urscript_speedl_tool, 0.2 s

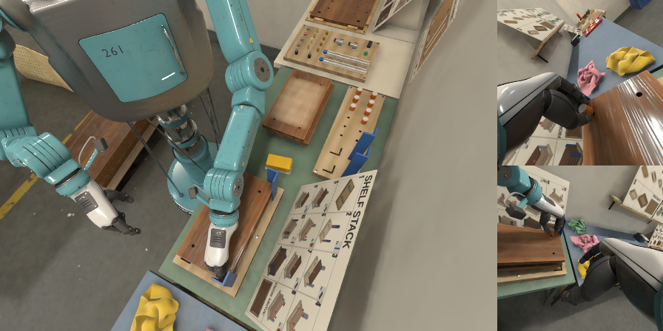R -322 586 169, 22 97 11, 40 1 -92, 47, tips 16 4 125, 16 89 125, 6 44 74. L -110 672 73, 3 98 -18, 15 17 97, 13, tips 14 -30 124, 24 -59 125, 6 -57 125. Base. Camera 808, -6 89 45, 100 6 0

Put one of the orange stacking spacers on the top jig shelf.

speedl(in_tool([0.000, 0.000, 0.000, 0.00, 0.00, 0.00]), a=5) # right
rq_move(131) # right
set_thumb([0.000, 0.000, 0.000]) # right
set_index([0.000, 0.000, 0.000]) # right
set_middle([0.000, 0.000, 0.000]) # right
speedl(in_tool([0.003, 0.001, 0.012, 0.00, 0.00, 0.00]), a=5) # left
rq_move(255) # left
set_thumb([0.000, 0.000, 0.000]) # left
set_index([0.000, 0.000, 0.000]) # left
set_middle([0.000, 0.000, 0.000]) # left
set_base([0.000, 0.000, 0.00])
